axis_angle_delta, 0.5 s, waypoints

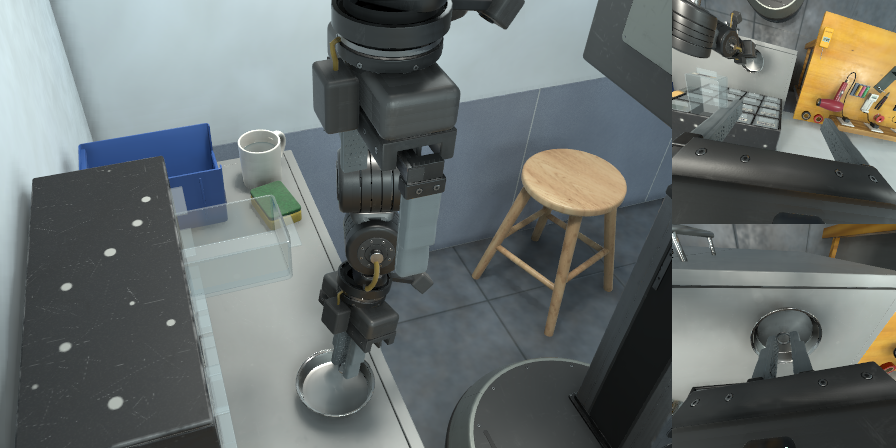R 564 41 56, 20 12 -97, -26 96 7, 18. L 594 205 481, 0 0 -100, 0 100 0, 110. Camera 731 536 782, -22 -71 -67, -95 30 0

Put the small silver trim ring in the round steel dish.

right position: 0.1 -0.1 -2.2; rotation: -0.52 -0.85 -0.10 0.2; gripper: 1.5
left position: 0.0 0.0 0.0
